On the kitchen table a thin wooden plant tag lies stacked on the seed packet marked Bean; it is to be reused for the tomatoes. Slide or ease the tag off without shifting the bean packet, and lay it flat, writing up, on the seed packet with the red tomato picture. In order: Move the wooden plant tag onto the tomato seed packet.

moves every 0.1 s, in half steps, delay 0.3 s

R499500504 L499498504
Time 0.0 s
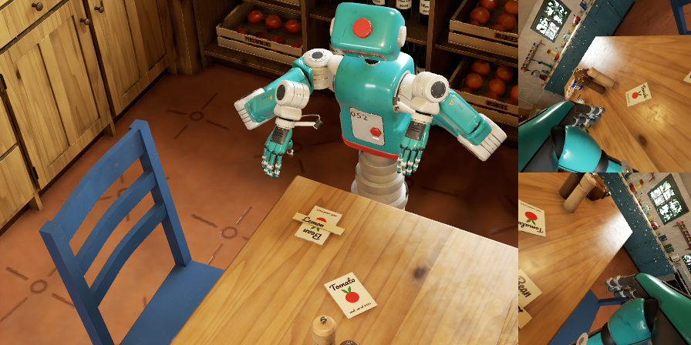C543 R488837612500600500450500413063t510492581i514569582m503570583r492570580l481569568e473834662 L556819591500600500550500587064t510508581i514431582m503430583r492430580l481431568e599823612

hold
Lr500507501l500501501
Li501500500m501500500r500528496l501516505
Li502500500r501542478l504536497
Lm501500500r502534465l505541479
Lm501500500r501515471l503526470
Lr500503486l501508475
Lr500500497l500500490
Lt500499500i500501500m500501500r500500496l500499495
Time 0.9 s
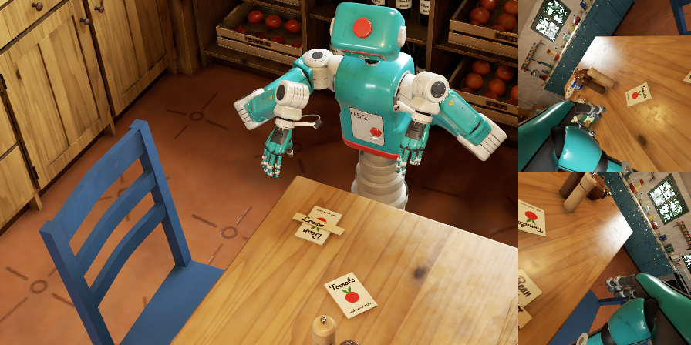C543 R488837612500600500450500413063t510492581i514569582m503570583r492570580l481569568e473834662 L556819591500600500550500587064t510508581i516431582m504430583r493471561l485467565e599823612

R497498505 L489514506t500486501i500514501m500512500
R490498508 L471538510t500486501e506506501
R485500511e489494514 L454558514t500487500i500512500m500512500e506508501
R482500515e486492519 L445568517t500495500i500501500m500503500e491514496
R481498514e486492519 L439572517t501478496i499511499m500512498r500500499l501500499
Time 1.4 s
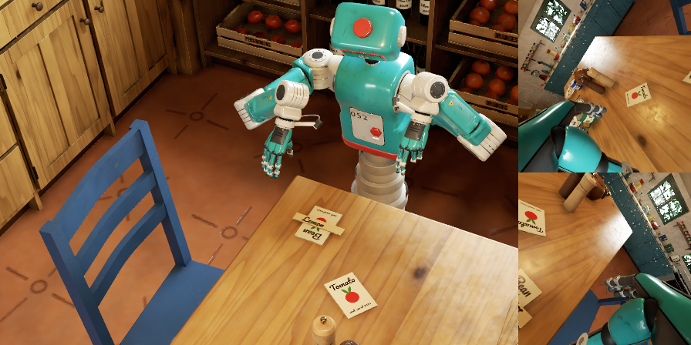C543 R488837612500600500450500413063t510492581i514569582m503570583r492570580l481569568e473834662 L555821591500600500550500587061t510504582i516434583m504433583r493474544l486474540e599824611

R481498514e488496516 L437574517t500499500i500502500m500503500r501500500l501500500
R482498515e488496518 L436574519
R482500515e488496518 L439576517i500496500r500500501l500500501
R481498514e487498520 L441576518
R481498512e490496516 L441578516
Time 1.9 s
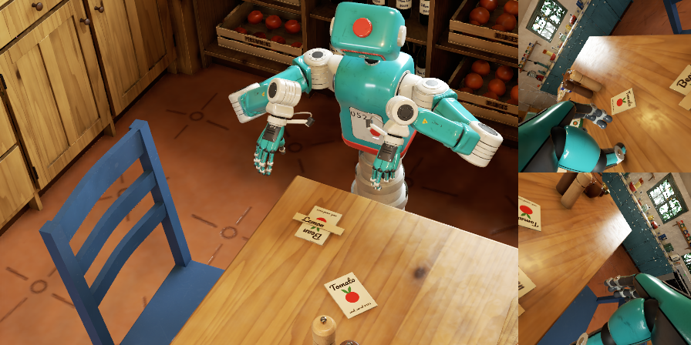C543 R483837615500600500450500413063t510492581i514569582m503570583r492570580l481569568e469833667 L540839594500600500550500587023t510482581i515450583m504450582r493474543l486474539e597828610

R485498513e490496518 L445580517
R490500510e493492515 L453582516
R494498507e496498507 L464574513
R497498503e500502500 L476560509
Re500502500 L487540505
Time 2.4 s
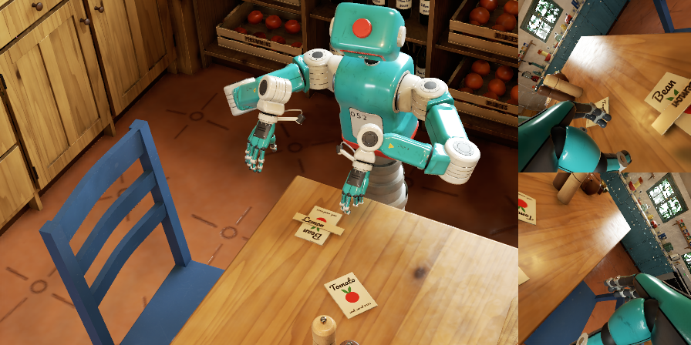C543 R478837618500600500450500413063t510492581i514569582m503570583r492570580l481569568e466831672 L524860598500600500550500587035t510492582i515446583m504447583r493474544l486474539e585837607

hold
L502502502
hold
L502498502
hold
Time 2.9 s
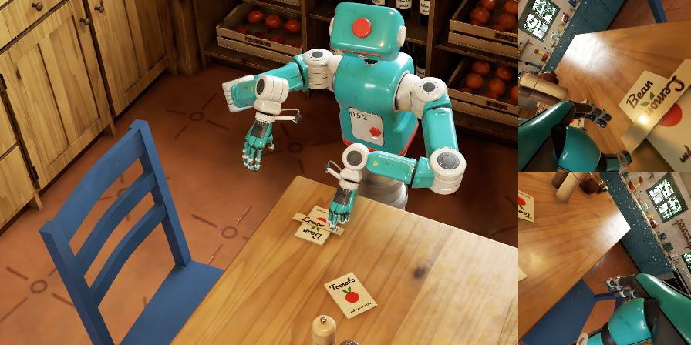C543 R477837618500600500450500413063t510492581i514569582m503570583r492570580l481569568e465831674 L518874600500600500550500587035t510492582i515446583m504447583r493474544l486474539e580844607

hold
R503498505 L502496502
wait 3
L503516503
L505532505
L503534503
L502528502
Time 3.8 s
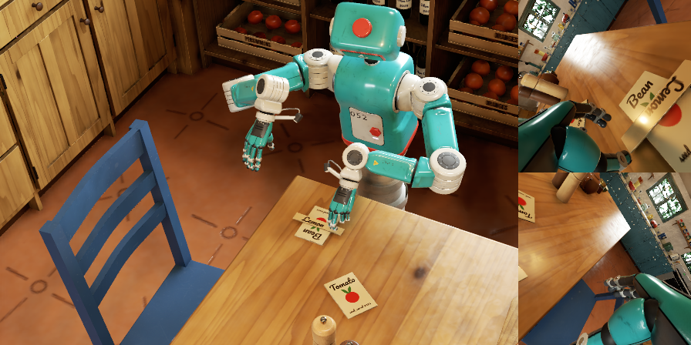C543 R477837619500600500450500413063t510492581i514569582m503570583r492570580l481569568e465831674 L518873600500600500550500587035t510492582i515446583m504447583r493474544l486474539e580844607

L502520502
L502514502
hold
hold
hold
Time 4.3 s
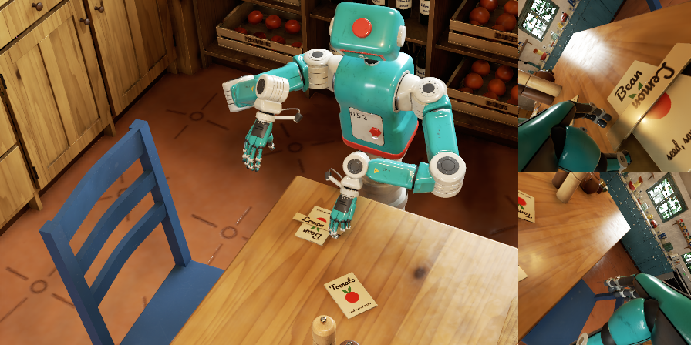C543 R477837619500600500450500413063t510492581i514569582m503570583r492570580l481569568e465831674 L518881600500600500550500587035t510492582i515446583m504447583r493474544l486474539e581848608

Lt500497500i500501500m500501500
L502500502t500491499i500504500m500504499r500500499l500500499
Lt500495500i500505500m500505500l501500500
Lt500495500i500505500m500505500l501500500
Lt500497500i500505500m500504500l500500501
Lt500496500i500505500m500505500
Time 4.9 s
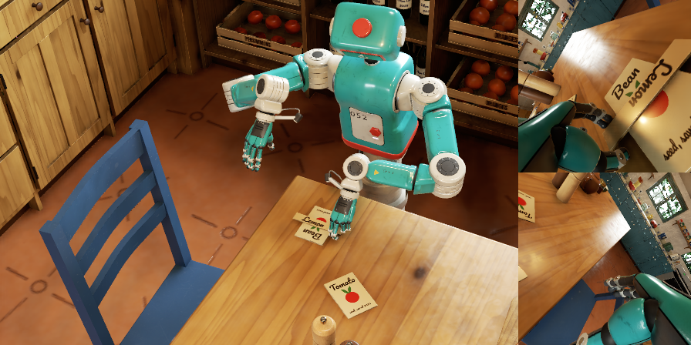C543 R477837619500600500450500413063t510492581i514569582m503570583r492570580l481569568e465831674 L518882600500600500550500587028t510487582i515449583m504449582r493474543l486474539e581848608

Lt500496500i500505500m500505500
Lt500501500i500501500m500505500
L502494500t500495499i500503499m500501499l500500499
L502488500t501488496i500505498m500503498r500500499l500500498
L502476502t501485496i499506498r500500498l501500498
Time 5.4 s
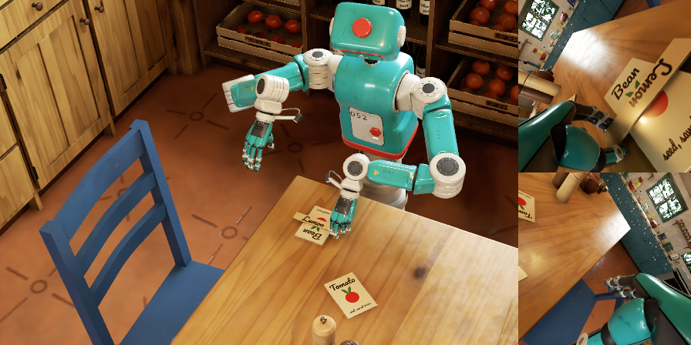C543 R477837619500600500450500413063t510492581i514569582m503570583r492570580l481569568e465831674 L518882601500600500550500587020t510484582i515455583m504455583r493474543l486474540e581848608

L502466502m500505498
L502458502t501488497i499507498m499506498r500500498l501500498
L500454502r500500498
L500470502
L502488502
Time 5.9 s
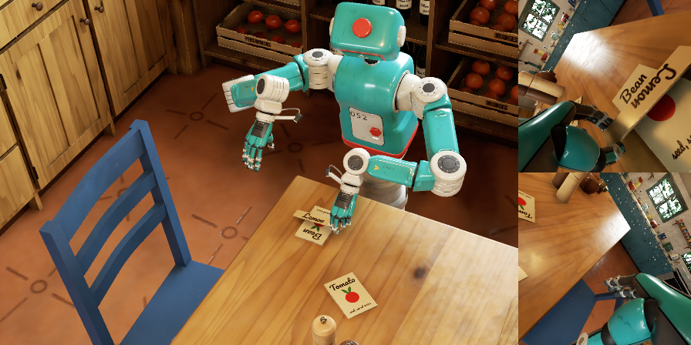C543 R477837619500600500450500413063t510492581i514569582m503570583r492570580l481569568e465831674 L518876600500600500550500587018t510482582i515455583m505455582r494474541l486474538e581846608

Lr500500498l500500498
hold
L502498498500496500500
L508496481500484500500
L514492462498470500500
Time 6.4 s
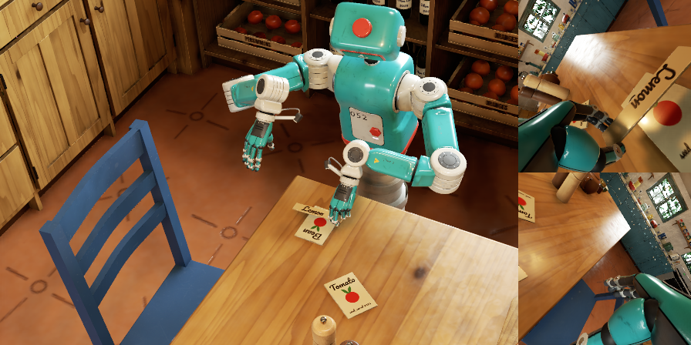C543 R477837619500600500450500413063t510492581i514569582m503570583r492570580l481569568e465831674 L518871600500600500550500587018t510483582i516455582m504455582r494474539l486474535e580843607

L519490449498464500500
L523492444500462500500
L525494442500462500500
L525496440500462500500
L523498440500462500500
